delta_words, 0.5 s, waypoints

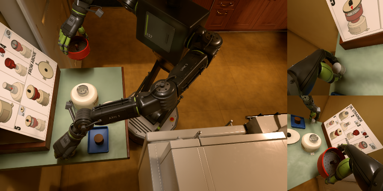R -254 667 675, 0 100 1, -63 1 -78, 96, tips 16 -9 124, 21 113 118, 4 112 123, -14 106 122, -28 107 101. L -249 840 237, 0 100 -1, 80 0 60, 34, tips 14 -19 125, 24 -68 126, 7 -67 127, -10 -40 66, -21 -39 59. Base. Camera 879, 7 85 53, 100 -8 0

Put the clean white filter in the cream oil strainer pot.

R up 1 close 5t499520503i498490503m501489502r501498501l500501499 L right 1 up 36 tipaway 0 close 16t501484497i499506497m500507497r500500495l501499497 B500500500
